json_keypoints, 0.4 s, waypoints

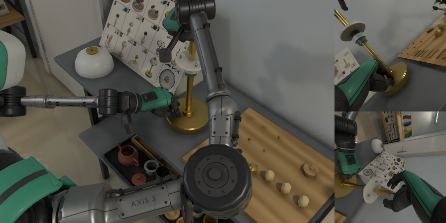R 597 -112 284, 62 -9 -78, 9 99 -3, 36, tips 14 21 124, 23 72 126, 6 72 125, -10 40 66, -22 39 60. L 565 -93 21, 46 -24 -86, -76 39 -51, 0, tips 10 -54 119, 17 -59 127, 6 -44 70, -10 -42 61, -21 -40 56. Base. Camera -13 -540 770, 55 45 -71, 64 -77 1
{"right": {"points": [522.1, -102.1, 377.8, 593.9, -140.3, 285.2, 599.2, -84.4, 283.3], "thumb": [14.4, 21.1, 124.3], "index": [23.4, 72.4, 125.9], "middle": [5.9, 72.2, 125.0], "ring": [-9.8, 40.4, 66.0], "little": [-21.6, 39.0, 59.5]}, "left": {"points": [510.2, -64.4, 123.6, 557.3, -88.8, 15.5, 572.6, -96.7, 25.8], "thumb": [10.2, -54.2, 119.0], "index": [16.8, -58.7, 127.4], "middle": [6.5, -44.5, 69.6], "ring": [-9.8, -41.5, 61.2], "little": [-21.1, -40.0, 55.9]}, "base": [0.0, 0.0, 0.000]}

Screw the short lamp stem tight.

{"right": {"points": [563.0, -108.0, 397.2, 603.0, -141.8, 285.7, 606.7, -85.7, 284.2], "thumb": [14.5, 21.2, 124.3], "index": [23.4, 72.5, 125.9], "middle": [5.9, 72.2, 124.9], "ring": [-9.8, 40.6, 66.1], "little": [-21.4, 39.1, 59.5]}, "left": {"points": [515.9, -65.8, 104.4, 559.2, -88.2, -5.8, 575.1, -96.4, 4.0], "thumb": [15.5, -47.7, 122.4], "index": [18.0, -41.7, 122.2], "middle": [6.5, -43.9, 69.3], "ring": [-10.0, -41.5, 60.7], "little": [-20.7, -40.0, 56.1]}, "base": [-0.2, 0.0, 0.000]}
